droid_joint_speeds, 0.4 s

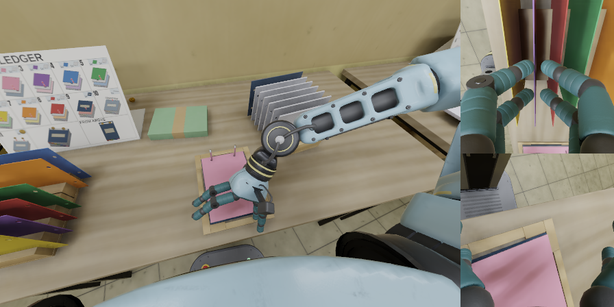R joints -50 137 49 140 -33 39 149, 217 -25 61, -40 53 -75, 21 85 49, 112, tips 19 -82 121, 19 82 121, -19 82 121, -19 -84 120. L joints 51 127 -38 117 -61 96 4, 268 480 181, 0 0 -100, 100 4 0, 6, tips 19 11 131, 19 -11 131, -19 -11 131, -19 11 131. Torso joints 604. Base. Camera 124 -12 446, 59 -11 -80, -18 -98 0

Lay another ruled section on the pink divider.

[0.13, -0.05, 0.10, -0.01, 0.14, 0.14, 0.04, 0.00, 0.000, 0.000, 0.000, 0.000, 0.000, 0.000, 0.000, 0.000, 0.000, 0.000, 0.006, 0.000, 0.00, 0.00, 0.00, 0.00, 0.00, 0.00, 0.00, 0.94, 0.000, 0.000, 0.000, 0.000, 0.000, 0.000, 0.000, 0.000, 0.000, 0.000, 0.000, 0.000, 0.000, 0.000, 0.000, 0.000]
